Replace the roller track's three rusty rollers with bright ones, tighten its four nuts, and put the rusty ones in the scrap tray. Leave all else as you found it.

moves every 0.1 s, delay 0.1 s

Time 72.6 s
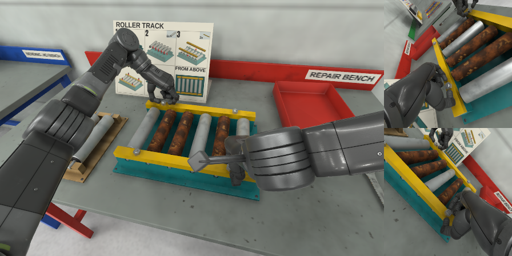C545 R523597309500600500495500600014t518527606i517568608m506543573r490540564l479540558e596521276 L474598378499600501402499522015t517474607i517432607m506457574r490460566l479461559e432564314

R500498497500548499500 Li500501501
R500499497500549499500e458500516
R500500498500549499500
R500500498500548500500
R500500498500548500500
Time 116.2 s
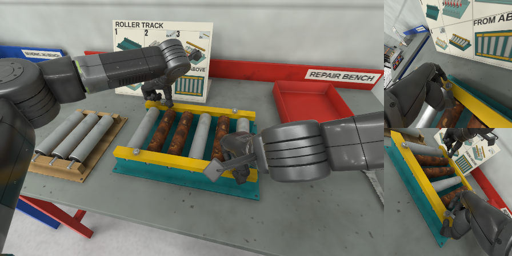C545 R523596310501600501478500598018t517524607i517570608m506543573r490541563l478540557e602520272 L473596376500600499569500428017t517475606i517431608m506457575r490460566l478461560e426542312

R499500497500549500500r500499502l501499502 L499499500500532500500
R499499498500548499500 L499500500500532499500
R500499498500549499500 L500501500500532499500e475503490
R500499498500549499500e459500514 L500499500500532500500
R499499498500549500500 L501499499500532500500
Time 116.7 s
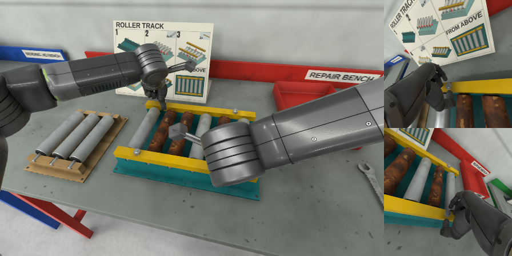C545 R523597309500600500559500581018t517524607i517570608m506543574r490540566l479539559e581518282 L473597376500600499520499402017t517475606i517431608m506457575r490460566l478461560e413543307

R499499498500548500500 L501499499500532499500
R499499498500549500500 L501500499500532499500
R500500498499548500500 L501499500501532499500
R500500499499548500500 L501499500501532500500
R500500499500548500500 L500499500500532500500e497506499
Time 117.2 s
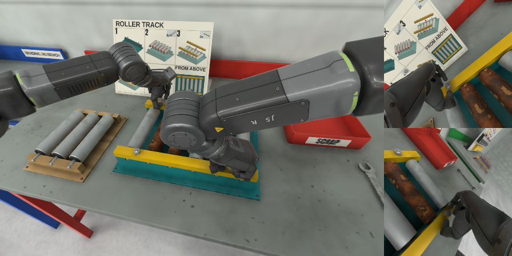C545 R523596309500600500600500506018t517524607i517570608m506543574r490540566l479539559e567521287 L473597377500600499463499407017t517475606i517431608m506457575r490460566l478461560e404546303

R499499499500548500500 L501499500500533500500
R500499499500547500500 L501499500501532500500
R500499499500548500500 L502499499500532500500
R500500499500548500500 L502499498500532500500
R501500500500546500500 L502499498500531500500
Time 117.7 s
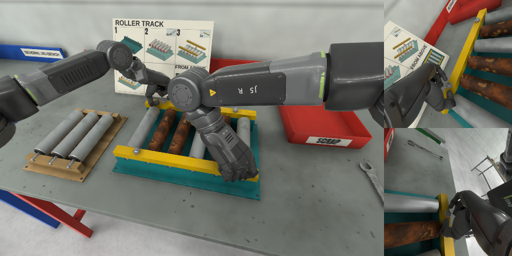C545 R523596309500600500569500427018t517524607i517570608m506543574r490540566l479539559e566527289 L473596377499600500418499442017t517475606i517431608m506457575r490460566l478461560e406550304

R501500500500530500500 L501500499501521500500
hold
hold
L500498498500500500500
Rt501505500i500495500 Lt500495500i500505500
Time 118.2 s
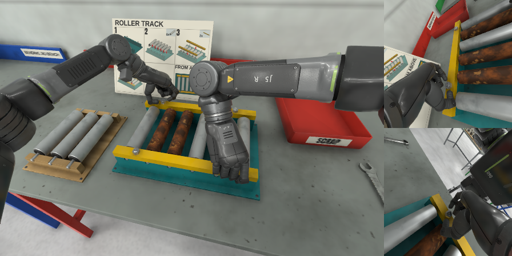C545 R523596309501600500531499405018t517524607i517570608m506543574r490540566l479539559e571529289 L473597377500600501405500470017t517475606i517431608m506457575r490460566l478461560e410553306

R501499499
Ri500495500 Li501505500
Ri500495500 Li501505500
Rt500501500i501495500 Lt501499500i501505500
Rt500502500i501495500 Lt500498500i500505500
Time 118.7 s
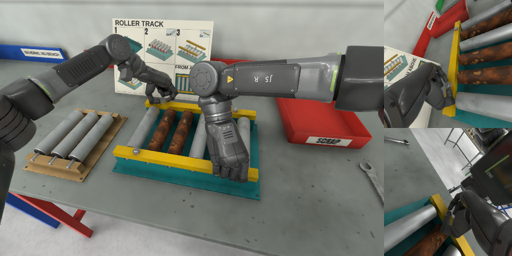C545 R523596309500600500531500405010t518529607i518564608m506543574r490540566l479539559e571529289 L473597377500600500405500470009t517470606i518437608m506457575r490460566l478461560e410553306

Rt500503500i501495500 Lt500497500i500500499
Rt500504500i500495500 Lt500496500i500500499
Rt500500499i500499499 Lt500499499i500503498m500500499l501500499
Rt500502498i500497498m500500499r500501499l500500499 Lt501498498i501506498m500500497r500500498l501499498
Rt501505497i501495496m500500497r500500497l500500497 Lt501496497i502508497r500500497l501500497
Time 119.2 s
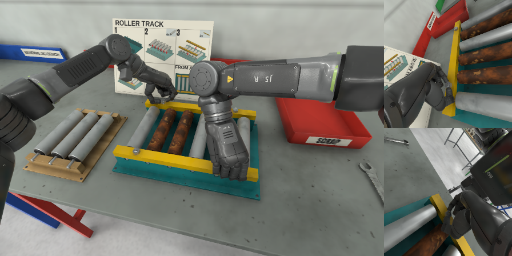C545 R523596309500600500531500405006t517530607i518559609m506543574r490540566l479539559e571529289 L473596377500600500405500470005t517468607i518439608m506457575r490460566l479461560e410553307

Rl501500497 Li501507497m500500497r500500497l501500497
R500499498500494500500t500506498i501493497m500500497r500500497 L500498498500495500500t500495498i501507497m500500497r500500497
R501499498500480500500m500500497r500500497l501501497 L500498498500486500500m500500497r500500497l500500497e492494495
R501499498500469500500m500500497 L499498498500479500500m500500497r500500497
R501498498501464500500m500500497r500500497l500500498 L499499498500477500500m500500497r500500497l500500498
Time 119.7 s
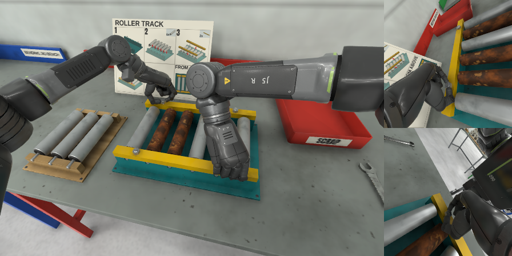C545 R523597309500600500543500410004t518532607i518559608m506543569r490540562l480539556e569529289 L473597377500600500408500461005t518468606i518440608m506457569r490460562l479461556e408553305

R502499498500464500500m500500497r500501497l500500498 L500499498500476500500m500500497r500499497l500499498
R502498498500464500500 L500499499500476501500
R502499498500464500500m500500497r500501498l500501498 L500499499500476500500m500500497r500499498l500499498
R502499498501464500500e498490497 L500499498500476500500e498489498
R502499498501465500500e498484494 L500499498500476500500
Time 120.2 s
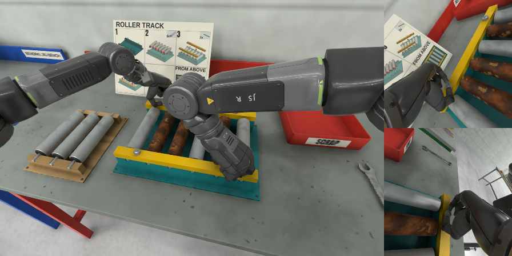C545 R523597309500600500589500454004t518532607i518559608m506543565r490541558l479540552e566527289 L473597377500600500432499426004t518467606i518440608m506457565r490459558l479460552e404549303

R502498498500465500500m500501499r499501499l500501499e498479492 L501498498500476500500m500499499r499499499l500499499
R501498498500464500500 L501498499500476500500
R501498499500464500500 L501498499500476501500
R502500498500464500500t500505497m500501500r500501499 L501498499500475501500
R502500498500464500500 L501498499500475500500
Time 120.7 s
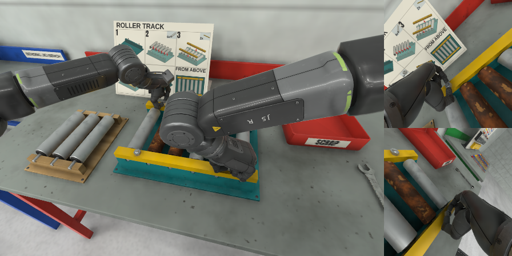C545 R523597309500600500598500517005t518532607i518559608m506544563r490542556l478541551e567520286 L473598377499600499469499405005t518467606i518441608m506456563r490458556l478459551e405545304

R502499498500464500500 L501498499501476500500
R502499499500464501500 L501499499500476500500
R502499499501464501500 L501499499500476500500e517494508
R502499498501464501500 L501498499500476500500
R502499499500464500500 L501498499500476501500
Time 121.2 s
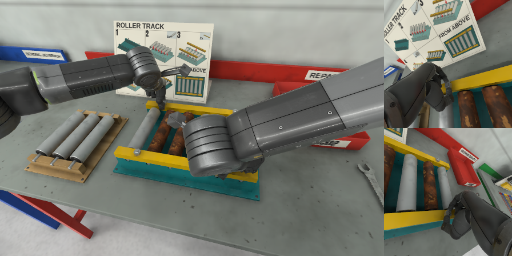C545 R523597309500600500568500574005t518532606i518559608m506545563r490543556l478541551e578517283 L473598376500600500513500401004t517467606i518441608m506456563r490458556l478459551e411543307

R502499499500465500500 L501499499499476501500
R502499499500464501500 L501499499499475500500
R501499499500464501500 L501499499499475500500
R501499499500464501500 L502499499500476500500e524498508
R501499499500464501500 L502499500500476500500
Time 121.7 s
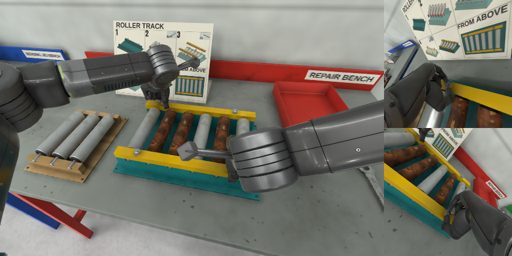C545 R523597310501600500509500600005t518533606i518559608m506545563r490543556l478541551e594519276 L473598376500600500554500416005t517468606i518441608m506456563r490458556l478459551e421542311

R501499499500471501500 L501498500499480500500
R501499498500484501500 L501498500499489500500
hold
R501499498
R501498498
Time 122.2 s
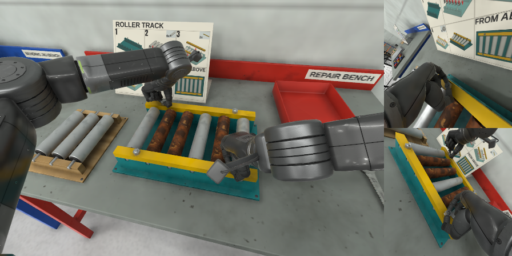C545 R523596309500600501469499595005t518533606i518560608m506545563r490543556l478541551e604522271 L473597376500600500574500433004t516467606i518441608m506456563r490458556l478459551e428541313

hold
Rt499503498i502491495
Lt503495497i501506498m500499500r500499499
hold
hold
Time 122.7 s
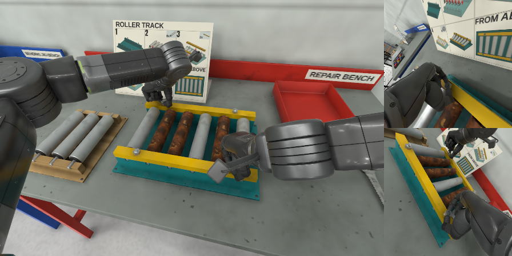C545 R523596309500600501468500595005t518533606i518560608m506545563r490543556l478541551e605522270 L473597376500600500574500433005t517467606i518441608m506455563r490458556l478459551e428541313

L501499500
hold
hold
R501499499500500500500 L500499499500500500500
hold
hold
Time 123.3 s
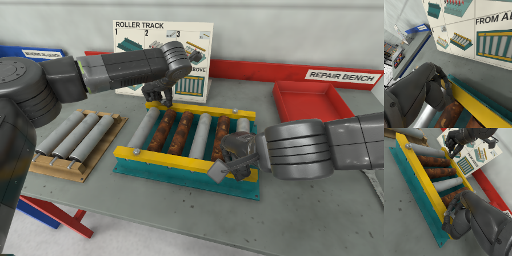C545 R523596310501600501468499595005t518533606i519560608m506545563r490543556l478541551e605522271 L473597375499600500574501433005t518468607i518441608m506455563r490457556l478459551e428541313

hold
R500499499500500500500 L500499499500500500500
hold
hold
R501499499
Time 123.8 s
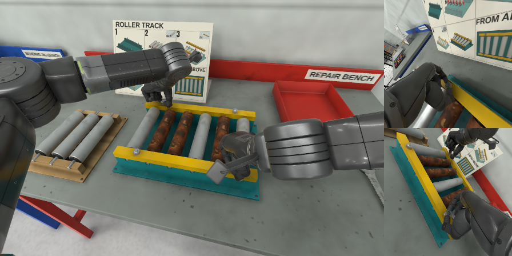C545 R523596310501600501467499595005t518533606i519560608m506545563r490543556l478541551e604521271 L473597375499600501574501433005t518468606i518441609m506455563r490457556l478459551e428541313

R500499499500500500500 L500499499500500500500
hold
hold
hold
Rt499503499i501493497 Lt500495498i500505498
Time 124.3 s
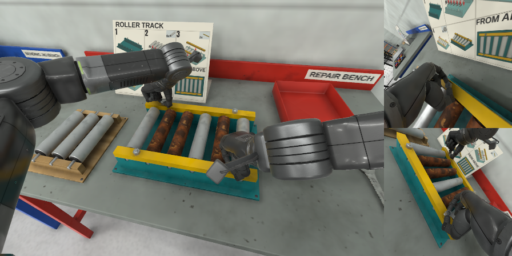C545 R523596310501600501467500595005t518533606i519559608m506545563r490543556l478541551e604521271 L473597375499600501574502433005t518468606i518441609m506455563r490457556l478459551e427541313

Rt500501500i501497499 Lt500498499i500502499
Rt500499500i500501500 Lt500501500i501500500
L500499499i500499500
Rt500498500i499501500 Lt500502500i500498500
Rt500498499i500502499 Lt500503500
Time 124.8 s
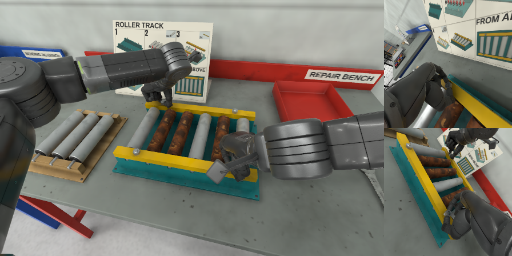C545 R523596310501600501468500595007t517532607i519561608m506545563r490543556l478541551e604521271 L473597375499600501574501433007t518469607i519440609m506455563r490457556l478459551e427541313

Rt500495501i500505500m500500501r500500501 Lt500505500i499495500m500500501r500500501
Rt499492501i499508499m500499505r500497503l501498503 Lt499508500i499492499m500501505r500503503l500501501
Rt500495500i499506500m500498507r500498506l500498505 Lt499504500m500500506r500502506l500502505
Rt500498499m500499507r500499504l500499504 Lm500500506r500501504l500501504
R500499499500501500500m500500506r500500503l500500502 L500498499500501500500m500501505r500500506l501501506
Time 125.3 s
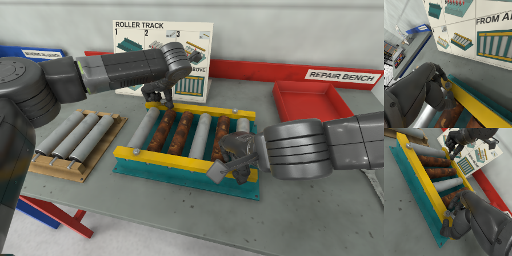C545 R523596309501600501468500595018t517524607i517569608m506543569r490540560l479539555e604521271 L473597375499600501574501433019t517477607i517431608m506455568r490460560l478460554e427541313

R501499498500517501500r500500502l500500502 L501499500498511499500m500501504
R501500497500536502500r500500502 L501499500498523499500m500501503r500500504l501501504
R500500497500546501500m500500501r500500502l500500502e461491521 L500499500499530500500l500500502
R500499498500549500500r500500502 L499499500500532500500m500500501e473500491
R500499498500549499500r500500502l500500502 L499499500500532499500
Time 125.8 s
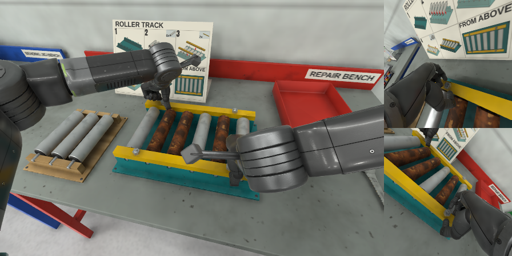C545 R523596309499600500517500599018t517524606i517569608m506544574r490540564l478539557e595519276 L473597375499600499548499412018t517476607i517430608m506457574r490460566l479461560e421541310

R500499498500549499500r500500502l501500502 L500499500500532499500
R499499498500549500500 L501499500501532500500
R499499498500549500500 L501499499501532500500e480503490
R500499498500548500500 L501498499500532499500
R500499498499548499500e473508509 L500498500500532499500
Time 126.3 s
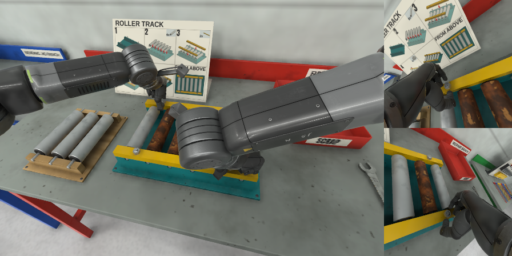C545 R523596309499600501587500549018t517524606i517569608m506544574r490540566l479539560e575519284 L473597376499600500492500400018t517476607i517430608m506456574r490460566l478461560e409543305

R500500498499548500500e475504506 L500500500500532500500
R499500499500548500500 L501499500500532500500
R500499499500547500500e491514507 L501497500500532500500
R500501499500547500500 L501500499500532500500
R500499500500547500500 L502498500501532500500
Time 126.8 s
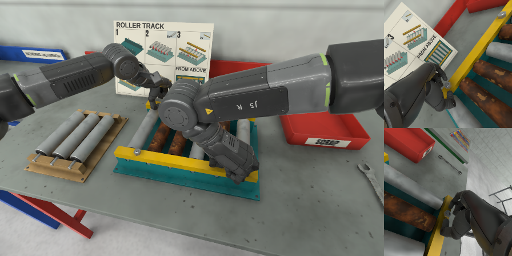C545 R523597309500600500594500465018t517524606i517569608m506544574r490540566l479539560e565523288 L473597377499600499439499421018t517476607i517430608m506456574r490460566l478461560e404546303

R500499500500548500500 L502497499501532499500
R501500499500548500500 L501499498500532500500
R501500500500547500500 L501499499500532500500
R500499500500532501500 L502498499500522500500
R501499499500514501500 L501498499500510500500
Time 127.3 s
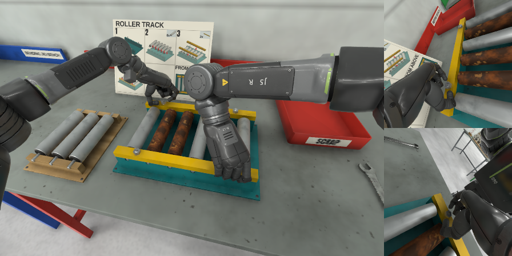C545 R523597309501600500542500409018t517524606i517569608m506544574r490540566l479539560e569529289 L473597378500600500408500461018t517476607i517430608m506456574r490460566l478461560e409553306

hold
hold
Rt500502500i500498500 Lt500498500i500502500
Rt500505500i500495500 Lt500495500i500505500
Ri500495500 Li500505500
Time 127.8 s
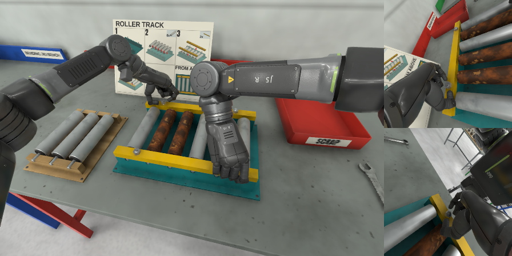C545 R523597309500600500531500405017t517524606i517569608m506544574r490540566l479539560e571530289 L473597378500600500405500470017t517476607i517431608m506456574r490460566l478461560e411553307

Ri500495500 Li501505500
Rt500502500i501495500 Li501505500
Rt500502500i501495500 Lt500498500i500505500
Rt500503500i500495500 Lt500497500i500505500
Rt500503500i500495500 Lt500497500i500500499
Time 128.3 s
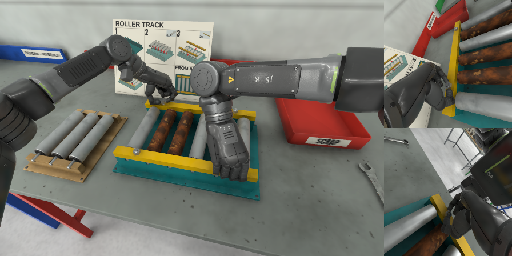C545 R523597309500600500531500405007t517530606i518560608m506544574r490540566l479539560e571530289 L473597378500600500405500470007t517470607i518439608m506456574r490460566l478461560e411553307

Rt500500499i500498499 Lt500496499
Rt501502498i501497497m500500498r500500498l500500498 Lt501500499i501503499
Rt501505497i501495496m500500497r500500497 Lt501498498i501507498m500500498r500500498l500500498
Rm500500497r500500497l500500497 Lt501496498i501509497m500500497r500500497l501500497
R501499499500499500500t500505498i501493497m500500497r500500497 L500499498500499500500t500495498i501507497m500500497r500500497
